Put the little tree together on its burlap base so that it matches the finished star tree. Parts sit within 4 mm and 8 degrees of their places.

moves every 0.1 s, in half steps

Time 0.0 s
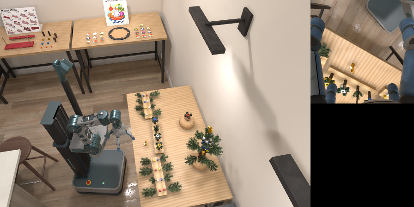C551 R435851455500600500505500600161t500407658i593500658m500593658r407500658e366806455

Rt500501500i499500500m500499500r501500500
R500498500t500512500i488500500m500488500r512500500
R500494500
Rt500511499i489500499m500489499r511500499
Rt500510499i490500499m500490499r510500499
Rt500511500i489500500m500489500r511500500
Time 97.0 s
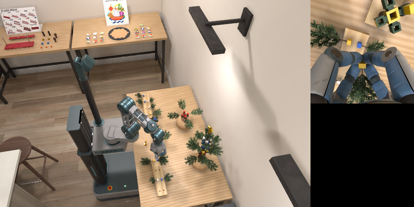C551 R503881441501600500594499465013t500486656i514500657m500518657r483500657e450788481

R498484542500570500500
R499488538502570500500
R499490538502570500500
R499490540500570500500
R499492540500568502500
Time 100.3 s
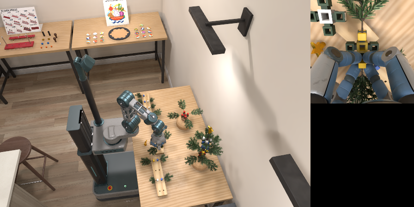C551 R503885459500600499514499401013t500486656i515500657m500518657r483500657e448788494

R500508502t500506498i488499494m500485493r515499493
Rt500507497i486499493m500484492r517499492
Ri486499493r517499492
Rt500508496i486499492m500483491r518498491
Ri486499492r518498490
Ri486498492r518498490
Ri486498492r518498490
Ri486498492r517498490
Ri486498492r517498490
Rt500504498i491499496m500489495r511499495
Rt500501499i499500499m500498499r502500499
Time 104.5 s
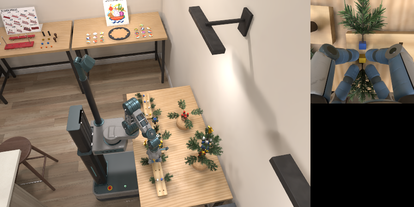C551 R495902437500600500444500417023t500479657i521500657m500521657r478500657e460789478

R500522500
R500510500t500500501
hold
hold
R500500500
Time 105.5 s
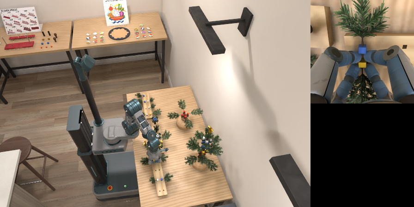C551 R495905437500600500443500418016t500485658i517500657m500520658r481500658e461790476

R500486500
R498472498i496500501
R500454498i495500500
R502436500i495500500
R504412502i494500500
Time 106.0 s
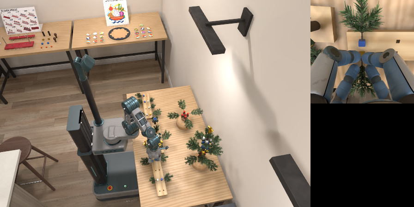C551 R495895437500600500443500418019t500483657i511500658m500521658r480500658e456789482

R502392504i495500500
R503386508500504500500t500502499i497500498m500496498r503500498
R505394518500514502500t500506498i492500495m500490496r510500496
R509426537502532502500t500504500i498500500m500495500r505500500
R513462559502550502500t500503501r502500501
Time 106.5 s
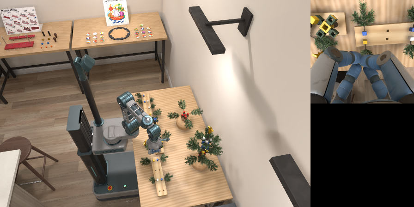C551 R496869441500600500434500425011t500486657i506500656m500516656r486500655e448788493

R514498575500562502500t500504500m500499501r500500502
R513520583500570500500t500506500m500496501r503500501
R511538581500570500500t500507499m500495500
R510546571500562500500t500507499m500495500r505500500
R508546551500544500500t500508498m500493499r505500500
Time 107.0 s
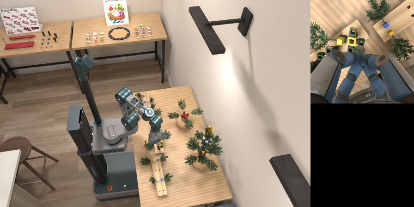C551 R499875461499600499403499474008t500487660i507500659m500514659r488500658e444789502

R505536532502526500500t500507498m500493499r505500500
R503520514502512498500m500492499r506500500
Rt500509496i493500497m500492496r506500497
R500500500500500500500t500514493i487500493m500486492r512500493
Rt500515492i484500491m500483490r515500491
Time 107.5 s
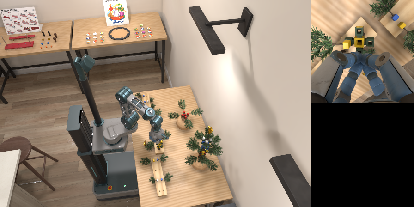C551 R500880466500600500401500487005t500488660i508500659m500513659r490500659e444788503

Rt500517491i481500488m500480488r518500489
R500498500t500517491m500480488r518500489
R498488504500494500500t500510493i489500492m500487491r511500492
R495480510500486500500t500498496i504500497m500501496r497500497
R492478519500470500500t500489498i514500499m500510499r487500500
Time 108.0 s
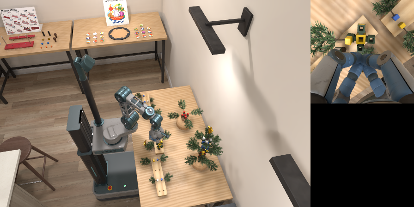C551 R500878467500600500402500482006t500488658i508500657m500513658r490500657e443789504

R488480527500454500500t500489499i515500500m500510500r487500501
R485486531500436500500
R485490531500422500500
R485494533500410500500m500502500r498500500
R487498533500404502500
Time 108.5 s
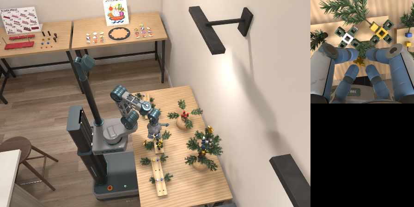C551 R496874475500600499437500422027t500477657i523500657m500523658r478500658e435790508

R487500533500400502500
R487500533502398500500
R487504533502398500500
R487508531500400500500
R487510531500406502500
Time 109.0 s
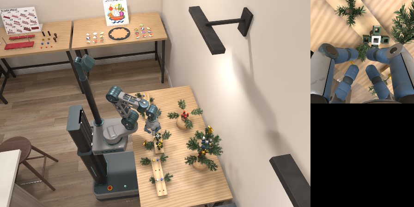C551 R492875484500600499525499403027t500477658i523500657m500523658r477500658e426793508

R485510531500414502500
R485514531500426500500
R486516527502440500500
R490520521502460500500
R493522515500478500500e501496512
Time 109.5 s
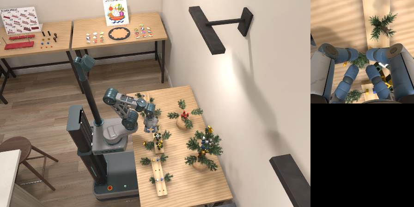C551 R489879491501600500572499431027t500477658i523500657m500523658r477500658e420795506

R497516508e507494517
R498506504500498502500
hold
hold
Rt500494500i506500500m500506500r494500500
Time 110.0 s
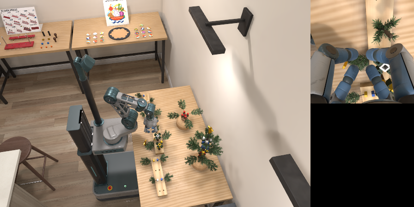C551 R488881492500600500574500432028t500477658i523500657m500523658r477500658e422794508

Rt500482500i518500500m500518500r482500500
Rt500478500i523500500m500523500r477500500
hold
hold
hold
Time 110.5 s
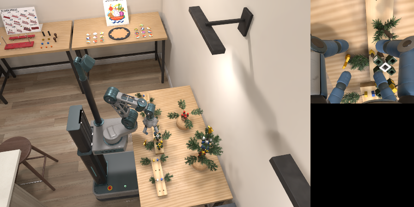C551 R488881492500600500573500432074t500454658i546500657m500546658r454500658e422794508

hold
hold
R507484511500492500500t500506500i494500500m500493500r506500500
R516472525500480500500t500512500i488500500m500487500r512500500
R530472552500458500500t500512500i488500500r512500500
R541480579500436500500t500512500i488500500m500487500r513500500
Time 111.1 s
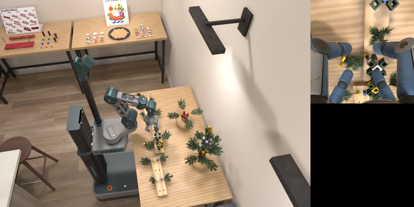C551 R492876498500600499583500445054t500464658i537500658m500537658r463500658e423793506

R540488599500418500500t500512500i488500500m500487500r513500500
R531498608502412500500t500512500i488500500m500487500r513500500
R517510609502408500500t500502499i497500499m500497499r503500499
R501518610502408498500t500506498i491500497m500491497r509500497
R479526608502408498500t500502499i498500499m500497499r503500499
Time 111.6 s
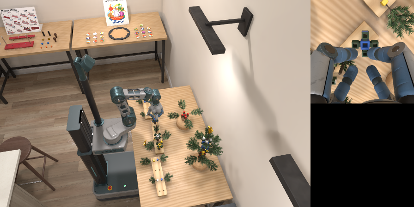C551 R498877525500600499598500521030t500476657i525500657m500524657r476500657e433789504

R460532602502410500500t500507498i492500497m500491497r509500497
R451542590502418500500t500508497i489500496m500488495r512500495
R450550578502428500500t500509496i486500494m500486493r514500493
R462548553502450500500t500496502i504500502m500503502r496500502
R476540528502474500500t500498501i502500501m500501501r499500501
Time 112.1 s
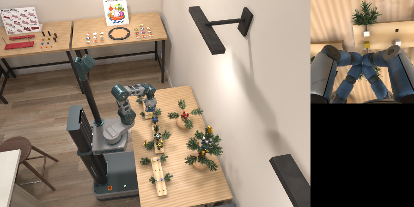C551 R487888548500600499562500578008t500485654i513500653m500512652r488500652e437788509

R489524509502490500500t500495503i506500504m500506504r494500504
R496508502t500502499i496500499m500497499r503500499
Rt500506498i490500496m500491496r509500496
Rt500497501i504500502m500506502r495500502
Rt500495503r492500504
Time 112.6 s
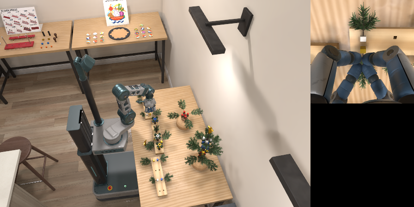C551 R486891549501600500559500581008t500485655i513500653m500512654r488500653e438788510

Rt500494503
hold
hold
hold
hold
R500524502
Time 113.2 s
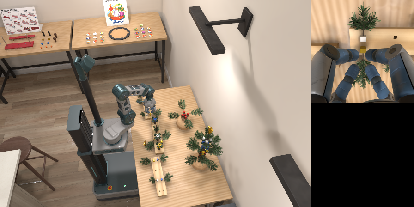C551 R486892549501600500559499581023t500479657i521500657m500521657r479500658e438788510

R498548504
R498556504
R500550502
R500536500
R500522500
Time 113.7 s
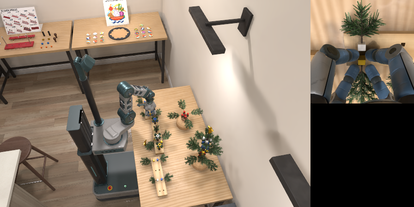C551 R486904550500600500559500581023t500479657i521500657m500521657r479500658e446788516

hold
R500502500
hold
hold
Rt500505500i496500501m500496501r505500500
hold
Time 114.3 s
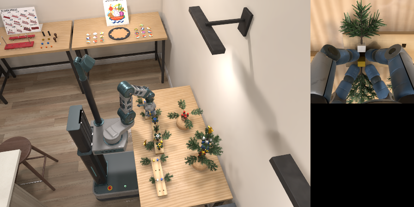C551 R486905550501600500559500581020t500481658i520500658m500520658r481500658e446789517

Rt500505500i495500500m500496500r506500500
Rt500501500i494500500m500494500r501500500
R500498500i494500499m500499499
R498486500t500504498i495500498m500495498r507500497
R498470500500502500500t500509496i490500494m500490494r514500493
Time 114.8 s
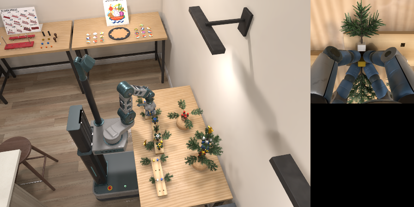C551 R486903550501600500559499581015t500483658i516500658m500517658r482500658e445788516

R498454496500504500500t500510495i489500493m500487493r516500492
R501442490500508500500i488500493
R507428467500524500500
R511418443500544502500t500509496i487500493m500486493r516500492
R514426423500560502500t500510495i485500492m500485492r518500490e441510463
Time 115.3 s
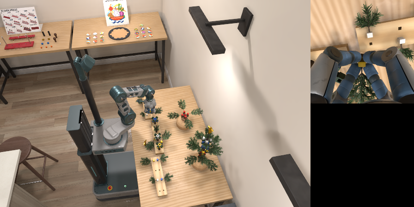C551 R487885541501600501576499565013t500484657i515500657m500516657r483500658e434789506

R515440412498570502500t500511495m499484492r519500490
R518454406498572502500
R522462400498574500500m499484491
R522470398498574500500
R518476398498574502500
